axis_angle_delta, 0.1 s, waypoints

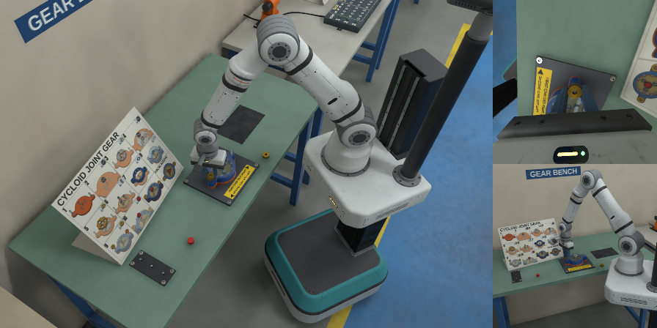R 486 -170 73, 0 0 -100, 81 -59 0, 26. Base. Camera 728 656 1199, -26 -57 -78, -91 42 0

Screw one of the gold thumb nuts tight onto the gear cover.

position: 0.1 0.0 0.0; rotation: 0.00 0.00 -1.00 16.7; gripper: 0.0
base: 0.0 0.0 0.0
